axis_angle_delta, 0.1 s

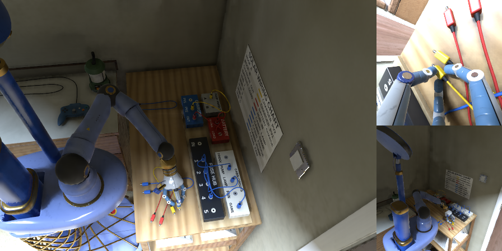R 430 -68 799, 13 -59 -80, -17 78 -61, 19, tips 0 -14 147, 17 9 146, -18 9 146. Base. Camera 350 -536 2098, 12 55 -83, 99 -15 4

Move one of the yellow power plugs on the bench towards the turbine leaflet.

position: 0.0 -0.1 -0.1; rotation: 0.03 -0.97 0.26 0.1; gripper: 0.4; thumb: 0.0 0.7 -0.4; index: -1.1 -0.5 -0.5; middle: 1.1 -0.5 -0.5
base: 0.0 0.0 0.0
